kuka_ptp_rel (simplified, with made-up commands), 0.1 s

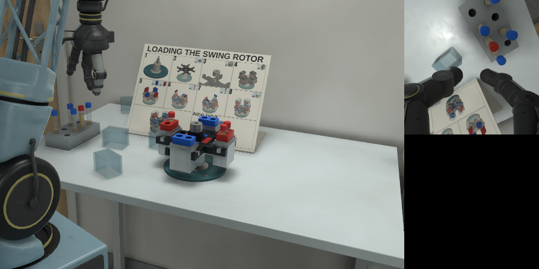R joints -9 18 38 103 -11 60 -23, 518 399 179, 2 5 -100, 28 96 5, 25, tips 0 -25 176, 30 122 159, 0 23 178, -30 125 156. Torso joints 322. Base. Camera -213 -663 514, 70 61 -36, 67 -74 3

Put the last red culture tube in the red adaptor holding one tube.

PTP_REL {A1 -1.30, A2 0.80, A3 -0.24, A4 -0.22, A5 -0.53, A6 -0.58, A7 2.38}
GRIP(25.1)
